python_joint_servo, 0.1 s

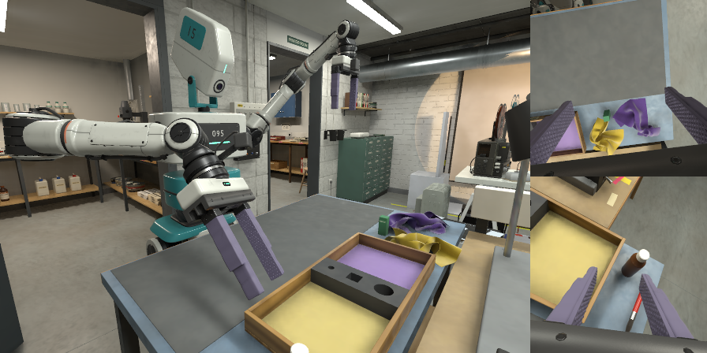R joints 99 55 -98 95 -111 56 27, 654 -292 141, 65 6 -76, 29 -94 18, 60. L joints -20 141 40 64 132 -115 11, 416 387 425, 0 0 -100, 0 100 0, 128. Torso joints 353. Base. Camera 892 -532 364, -68 70 -20, 72 70 -1
right.servo_j([1.725, 0.952, -1.718, 1.653, -1.943, 0.983, 0.478])
right.gripper.move(0.060)
left.servo_j([-0.353, 2.468, 0.692, 1.120, 2.311, -1.999, 0.196])
left.gripper.move(0.128)
torso.move(0.353)
base.move(0.000, 0.000, 0.000)

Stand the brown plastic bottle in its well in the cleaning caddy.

right.servo_j([1.673, 0.953, -1.710, 1.612, -2.014, 0.922, 0.629])
left.servo_j([-0.354, 2.468, 0.692, 1.119, 2.311, -2.000, 0.196])
